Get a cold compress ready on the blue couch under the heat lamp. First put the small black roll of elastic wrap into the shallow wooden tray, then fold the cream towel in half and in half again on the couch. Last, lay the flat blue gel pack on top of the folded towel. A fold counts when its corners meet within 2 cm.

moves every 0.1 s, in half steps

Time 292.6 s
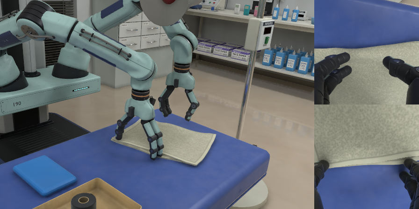C521 R491637502499600502579502439151t500411675i515586677m485583678e408537508 L527623546501600502588500453066t500545677i515457678m485456678e488520617

Rt500501501i500499501
Rt500502501
R500502500t500502501i500498501
R500504500498500500500t500505502i500497501m500498501
Rt500508503i500494502m500495502
Rt500512504i500491503m500492502
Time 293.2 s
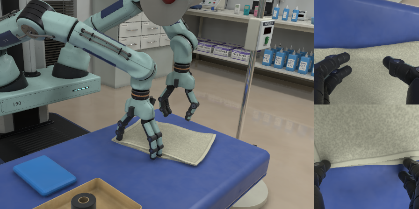C521 R491637502499600501579501439145t500415677i515584678m485580679e408537508 L527623546501600502588500453066t500545677i515457678m485456678e488520617

Rt500511503i500491502
Rt500509502m500495501
R500508500499500498500
Rt500503500i500498500m500500499
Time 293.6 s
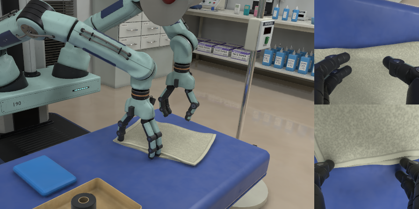C521 R491637503499600501579501439133t500421678i515579679m485574680e408536508 L527623546501600502588500453066t500545677i515457678m485456678e488520617

Rt500502500i500499500m500501499
R498508500t500501500m500502499
R496506501t500498500i500503500m500505500
R495506503t500492499i500508499m500511499
R493508502t500491500i500510499m500513499
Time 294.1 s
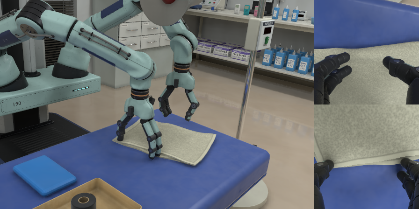C521 R490637503500600501579501439140t500418678i515582679m485580679e407536508 L527623546501600502588500453066t500545677i515457678m485456678e488520617

R493508502498498500500t500491499i500509499
R495506503t500493498i500506499
Rt500494498
R498506501
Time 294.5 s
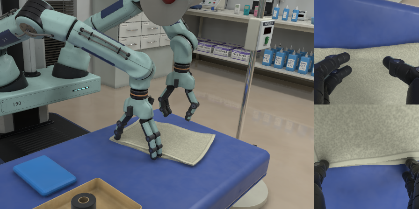C521 R489637503499600501580501440152t500409676i515590678m485590678e407535508 L527623546501600502588500453066t500545677i515457678m485456678e488520617

Rt500496499
hold
hold
R500482500
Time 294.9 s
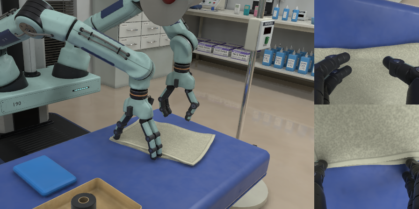C521 R489637503499600501580501440152t500407676i515591678m485590678e407535508 L527623546501600502588500453066t500545677i515457678m485456678e488520617

R506462501500498500500t500499500e494490500
R524452502500490498500t500501500i500499500e507496512
R542456504500484500500t500503501e524510527
R556458508498480500500
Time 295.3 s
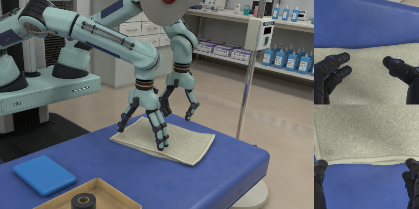C521 R495627504500600501584501446152t500408676i515590678m485590678e409535510 L527623546501600502588500453066t500545677i515457678m485456678e488520617

R556464506498480500500
R536480503498486500500
hold
hold
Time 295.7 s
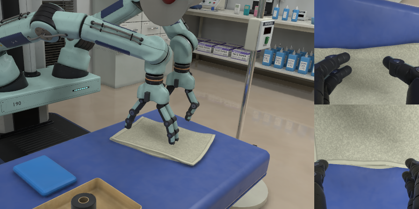C521 R501624504500600500588500453152t500409677i515590678m485590678e415539516 L527623546501600502588500453066t500545677i515457678m485456678e488519617

hold
hold
R506502501499500496500t500504500i500496500m500497500 L497502497t500499500i500501500m500501500
R511504505498500493500t500507500i500493500m500494500 L495506495
R513504505496498493500t500509500i500490500m500491500 L494506492500498500500
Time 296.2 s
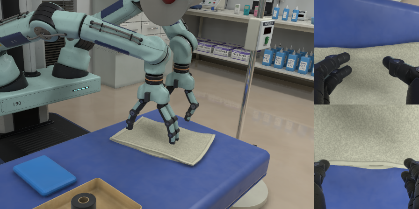C521 R502624505502600499588498453151t500413677i515585678m485586679e414538516 L527624546501600502588500453065t500544677i515457678m485457678e488520616

R515504506494498492500t500510500i500490500m500490500 L495506495
R515504506494500492500t500509500i500490500m500490500 L495506495
R513504505496500493500t500507500i500490500m500490500 L495506495
R507502504t500506500i500489500m500490500 L497504495
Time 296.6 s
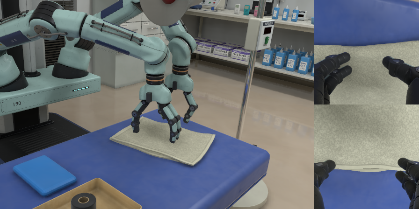C521 R506625506507600495588491454126t500424677i515573678m485573679e414537516 L526625544501600502589500454065t500544677i515457678m485457678e488520615

Rt500506500i500489500m500490500
Rt500507500i500489500m500490500
Rt500507499i500489500m500490499
Rt500508499i500488500m500490499
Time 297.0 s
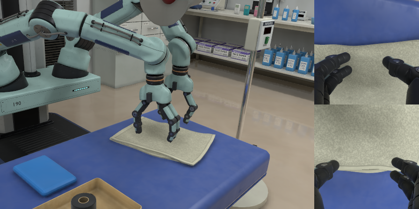C521 R506625506508600495588491454105t500432677i515559678m485561678e414537516 L526626544501600502589500454065t500544677i515457678m485457678e488521615

Rt500508500i500488500m500490500
Rt500508500i500488500m500489500
Rt500509500i500495500m500488500
Rt500509500i500495500m500495500
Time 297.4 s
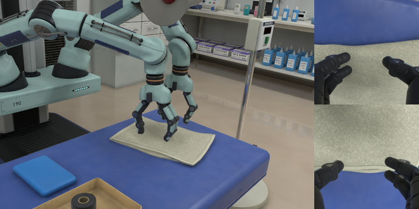C521 R506625506508600495588491454082t500442677i515546678m485548678e414537516 L526626544501600502589500454065t500544677i515457678m485457678e488521615

Rt500509500i500496500m500495500
Rt500509500m500497500
Rt500502500
Rt500510499i500491499m500490499
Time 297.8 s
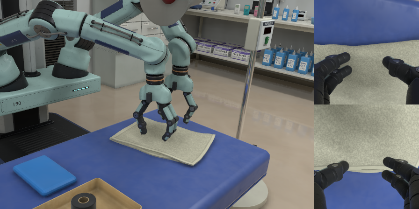C521 R506625506508600495588491454069t500452677i515543678m485544678e414537516 L526626544501600502589500454065t500544677i515457678m485457678e488521615

Rt500502500i500499500m500499500
Rt500504500i500499500m500498500
R500502500t500499500i500504500m500504500 L500502500500498500500
R500518498501498504500i500503500 L498516501
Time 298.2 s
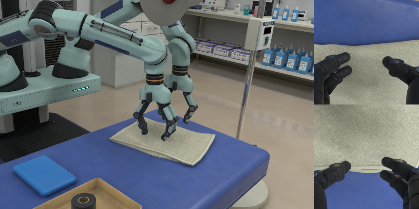C521 R506625506508600495588491454062t500456676i515540678m485540678e414537516 L526626544501600502589500454065t500544677i515457678m485457678e488521615

R500536498502498507500m500502500 L498534501502498500500
R500546498504498509500 L500546502501498502500
R500544498504498509500 L500544500
R500536500 L500534502500498500500
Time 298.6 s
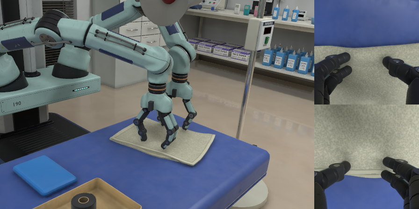C521 R506634505502600497589497455064t500456676i515542678m485542678e418545518 L526634544500600503590502455065t500544677i515457678m485457678e490525613

R500528500501498502500 L500526500
R500514500 L500514500
R500510500
Rt500501501
hold
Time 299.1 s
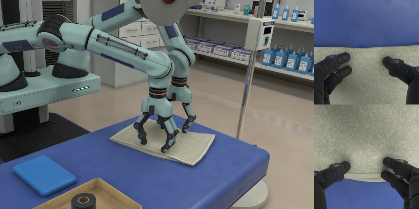C521 R506636506501600498590498456064t500456677i515542678m485542678e419548518 L526636544500600503590502456064t500544676i515457678m485457678e490526613

Rm500501501
Lm500501500
Rt500503500i500497500m500497500 Lt500497500i500503500m500503500
Rt500505500i500495500m500495500 Lt500495500i500505500m500505500
L500510500
Rt500505500i500495500m500495500 Lt500495500i500505500m500505500
Rt500506500i500495500m500495500 Lt500495500i500505500m500505500
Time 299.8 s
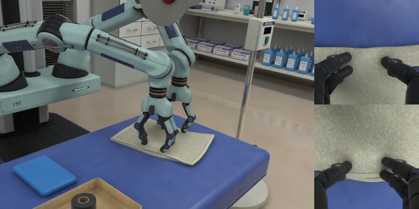C521 R506636506501600498590498456058t500458677i515540678m485539678e419548518 L526636544500600503590502456059t500541676i515460678m485459678e490526613

R498510500500500500500m500495500 Lt500495500i500505500
Rt500506500i500495500m500495500 Lt500495500i500505500m500505500
Rt500506500m500495500 L500510500500500502500t500495500i500505500
Ri500495500m500495500 Lt500495500i500505500m500505500
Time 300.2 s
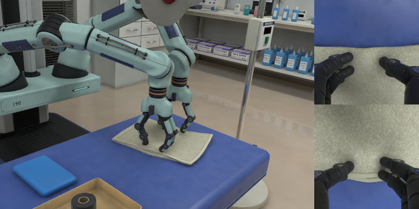C521 R506636506501600498590498456049t500463677i515536678m485535678e419547518 L526636544499600503590502456051t500536677i515464678m485463678e490526613

Rt500506499m500495500 L500510502502500500500t500495500i500505500
Rt500506499i500495500m500495500 Lt500495500i500505500m500504500
Ri500495500m500495500 Lt500500499i500505500m500504500
Rt500505500i500495500m500495500 Li500505500
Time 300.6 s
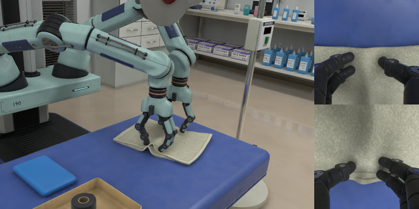C521 R506636506501600498590498456042t500467676i515533678m485531678e419547518 L526636544499600503590502456047t500535677i515466678m485464678e490526612

R500510500500500500500t500505500i500495500m500495500 Li500506500m500505500
Rt500505500i500495500m500494500 Lt500501500
Rt500505500i500495500 Li500506499
Rt500505500i500495500m500494500 L502510500500500500500i500507499m500505500
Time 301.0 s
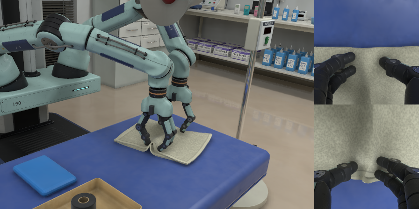C521 R506636506502600498590497456034t500471677i515529678m485527678e419547518 L525636544499600503590503456047t500537676i515468679m485466678e490526612

R498510500500500500500t500505500i500495500m500494500 Lt500501500
Rt500506500i500494500m500494500 Lm500505500
Rt500506500i500494500m500494500 L502510500502500500500i500501500m500505500
R498512500500498500500t500506500i500494500m500494500 Lt500501501m500505500
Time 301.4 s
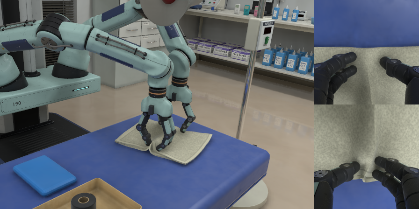C521 R506636506502600498590497456026t500475677i515525678m485523679e419547518 L525636544498600503590503456047t500538676i515470678m485468678e490527612

Rt500506500i500494500m500494500 Lm500505500
R498512500498500500500t500506499i500494499m500493499 L502510500500500500500t500497500i500503499m500503499
Rt500506499i500493499m500493499 Lt500486497i500512497m500511497
Rt500501499m500493499 L502510500501500502500t500475493i500520494m500519494
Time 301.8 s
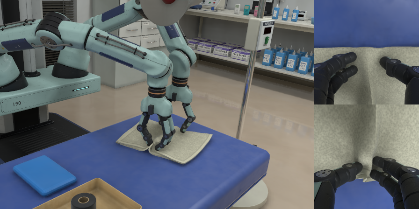C521 R506636506503600497590496456015t500481677i515520678m485517679e418546518 L525636544498600503590503456042t500536676i515472678m485471678e490527612

R499512498500500500500i500494500 Lt500472491i500522493m500522493
Ri500494500m500494500 Lt500478492i500518494m500519494
R496510499t500499500i500494499m500494499 Lt500486495i500514496m500515496
Ri500498499m500493499 Lt500488496
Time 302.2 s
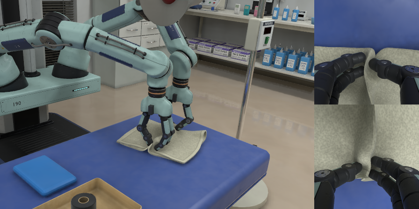C521 R506636506504600497590495456013t500480676i515517679m485514679e418546517 L525637544497600504590504456004t500515670i515489673m485488673e491528612

Rm500493499 Lt500487496i500512497m500512497
Rt500502499i500496498m500496498 L502504500t500486495i500513496m500512496
Rt500513496i500488496m500489495 Lt500485494i500514496m500513496
Rt500522490i500481492m500482491 Lt500484493m500514495
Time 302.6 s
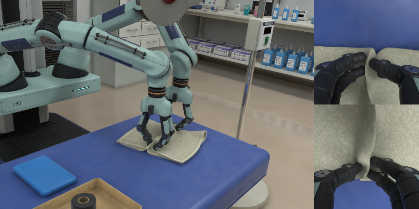C521 R506636506503600497590495456008t500481676i515515677m485510677e418546517 L525637544497600504590505456003t500516672i515491675m485490674e491528612

Rt500526488i500478491m500479490 Li500515494
Lt500483493i500515494m500514495
hold
L502504500t500482492m500514494
R504498493496500493500 L507494496498500493500i500516494m500515494
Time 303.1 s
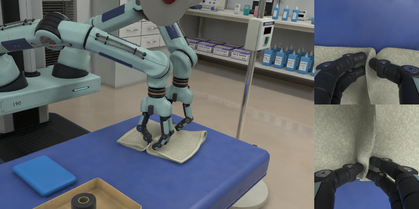C521 R506636506503600497590496456005t500482675i515513677m485507677e418546517 L525637544497600504590505457003t500516673i515491675m485490675e491528612

R512486486492500483500 L515482491493502486500
R523466473486502472500 L526464480487502476500t500482492
R536450464483502463500e456444470 L538448471484502467500t500481492i500516493m500515494
R544436455479502460500e457448475 L547436460483502463500t500480491
